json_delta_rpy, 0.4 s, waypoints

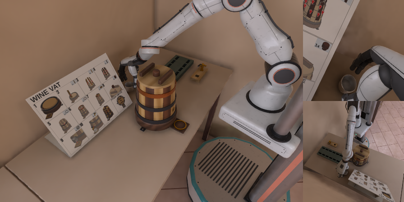R 695 310 817, 0 9 -100, 100 1 0, 74, tips 21 19 177, 34 114 178, 9 114 178, -14 57 94, -30 55 85. Camera -69 865 1533, 53 -51 -68, -69 -72 0

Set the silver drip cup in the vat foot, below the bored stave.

{"arm": {"position": {"x": -0.6, "y": -0.1, "z": -20.6}, "rotation": {"roll": 0.3, "pitch": 0.3, "yaw": 0.0}, "grip": 0.44, "thumb": {"thumb_x": 0.1, "thumb_y": 7.3, "thumb_z": -0.8}, "index": {"index_x": -0.5, "index_y": -4.2, "index_z": -0.5}, "middle": {"middle_x": 0.0, "middle_y": -5.1, "middle_z": -1.0}, "ring": {"ring_x": 0.0, "ring_y": 0.6, "ring_z": -2.8}, "little": {"little_x": -0.2, "little_y": 0.5, "little_z": -2.3}}}
